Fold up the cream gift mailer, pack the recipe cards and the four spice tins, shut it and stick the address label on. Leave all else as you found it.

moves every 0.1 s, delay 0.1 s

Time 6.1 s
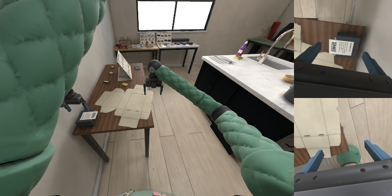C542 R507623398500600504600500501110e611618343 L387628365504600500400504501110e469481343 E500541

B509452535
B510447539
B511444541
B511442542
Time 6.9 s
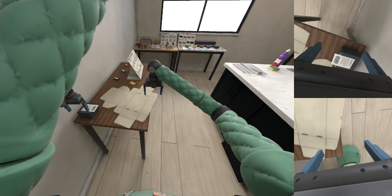C542 R507623398500600504600500501110e610618343 L387628365504600500400504501110e468481343 E500541

B512438545
B512439544
B512441543
B512442542
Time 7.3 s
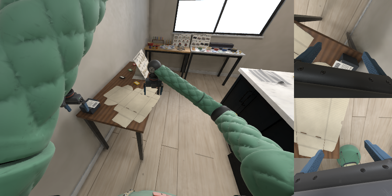C542 R507623398500600504600500501110e610618343 L387628365504600500400504501110e468481343 E500541

B510446539
B509450537
B509452535
B508457531
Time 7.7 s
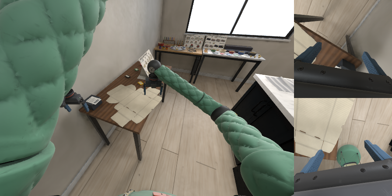C542 R507623398500600504600500501110e610618343 L387628365504600500400504501110e468481342 E500541

B507461528
B506466524
B505471521
B504477517
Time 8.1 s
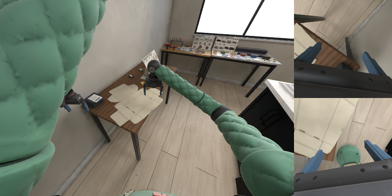C542 R507623398500600504600500501110e610618343 L387628365504600500400504501110e468481342 E500541

B503484512
B502490508
hold
hold
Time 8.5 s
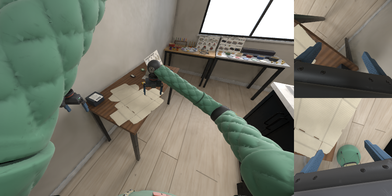C542 R507623398500600504600500501110e610618343 L387628364504600500400504501110e467481342 E500541

hold
hold
hold
hold
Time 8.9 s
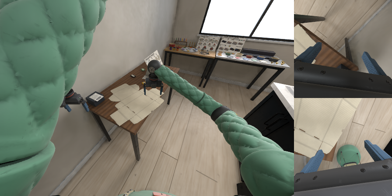C542 R507623398500600504600500501110e611618343 L387628365504600500400504501110e469481342 E500541

hold
hold
hold
B500498501
B501494504
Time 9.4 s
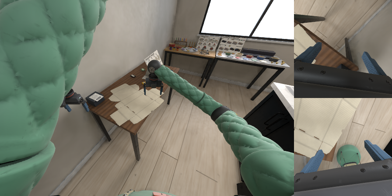C542 R507623398500600504600500501110e611618343 L387628365504600500400504501110e469481342 E500541

B502490508
B503486510
B503482513
B504478517
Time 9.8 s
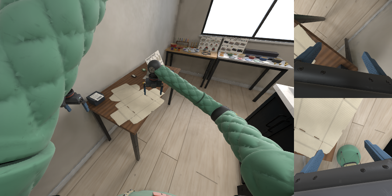C542 R508623398500600504600500501110e612618344 L387628365504600500400504501110e470481342 E500541

B505474519
B506470522
B507466525
B508462528
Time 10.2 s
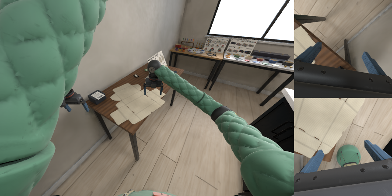C542 R507623398500600504600500501110e612618344 L387628365504600500400504501110e470481343 E500541

B508458531
B509456533
B510452536
B510450537
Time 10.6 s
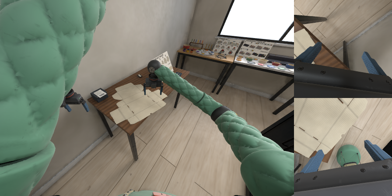C542 R507623398500600504600500501110e612618345 L387628365504600500400504501110e470481343 E500541

B511448538
B512445541
B512443543
B513441544
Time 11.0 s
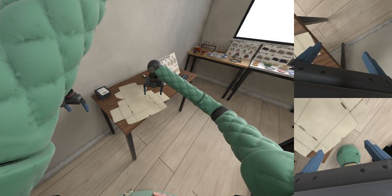C542 R508623398500600504600500501110e612618346 L387628365504600500400504501110e470481343 E500541

B513441544
L500499499 B513439546
B514436547
B514437547
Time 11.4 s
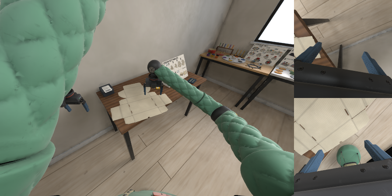C542 R507623398500600504600500501110e612618346 L387628365504600500400504501110e470481343 E500541

B514435548
B514435548
B514436548
B514437548
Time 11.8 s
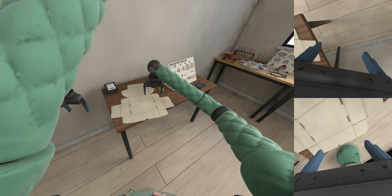C542 R507623398500600504600500501110e612618346 L387628365504600500400504501110e470481343 E500541

B514437547
B514436547
B513440545
B513440545
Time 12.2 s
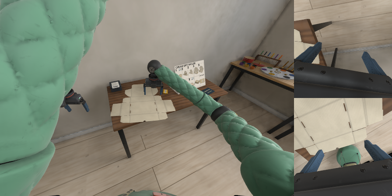C542 R507623398500600504600500501110e612618346 L387628365504600500400504501110e470481343 E500541

B512443542
B512445541
B512447540
B510450537
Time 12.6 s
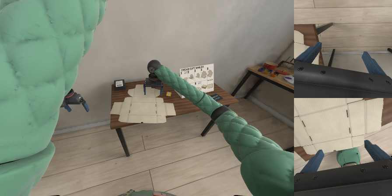C542 R507623398500600504600500501110e611618345 L387628365504600500400504501110e469481343 E500541

B509453535
R499498498 B509455533
B509459531
B508462529
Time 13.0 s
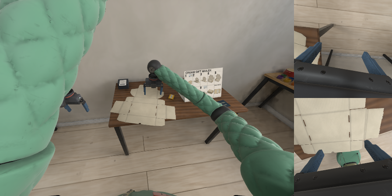C542 R507623398500600504600500501110e611618345 L387628365504600500400504501110e469481342 E500541

B507466525
B506468523
B505472520
B505477517
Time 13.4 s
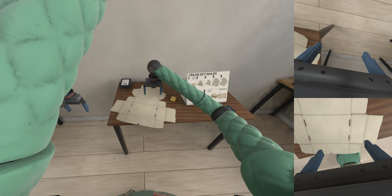C542 R507623398500600504600500501110e611618344 L387628364504600500400504501110e469481342 E500541

B504482514
B503485511
B502489508
B501494505
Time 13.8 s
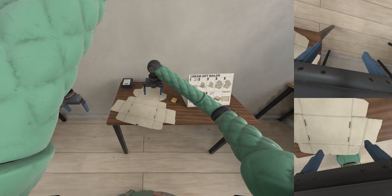C542 R507623398500600504600500501110e610618343 L387628365504600500400504501110e468481342 E500541

hold
hold
hold
hold
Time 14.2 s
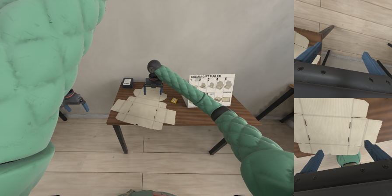C542 R507623398500600504600500501110e611618343 L387628365504600500400504501110e469481342 E500541

hold
B500501500
B501508500
B503519500
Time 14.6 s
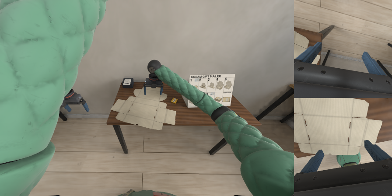C542 R507623398500600504600500501110e609618343 L387628365504600500400504501110e467481342 E500541

B505530500
B506540500
B508549500
B509554500
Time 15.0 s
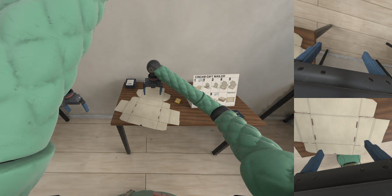C542 R506623398500600504600500501110e605618344 L386628365504600500400504501110e463482344 E500541

B509557501
B509557501
B508553500
B507548500
